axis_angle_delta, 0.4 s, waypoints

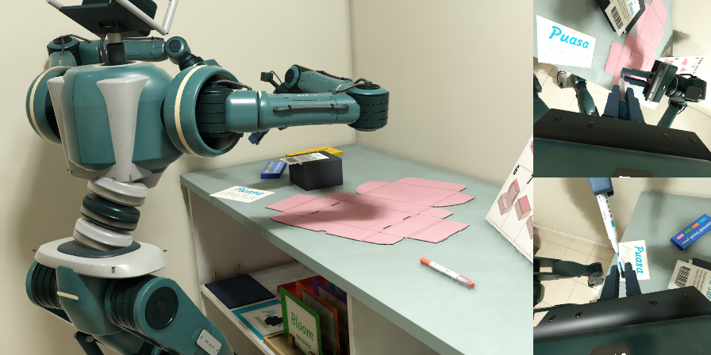R 422 -47 966, 0 71 -71, 100 0 1, 12. L 425 40 1040, 1 -71 -71, 0 -71 71, 12. Base. Camera -1059 -1162 1338, 78 57 -25, 58 -81 -8

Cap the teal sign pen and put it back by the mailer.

right position: 0.0 0.0 0.0; gripper: 0.0
left position: 0.1 -1.0 -0.9; rotation: -0.24 -0.07 0.97 0.1; gripper: 0.0
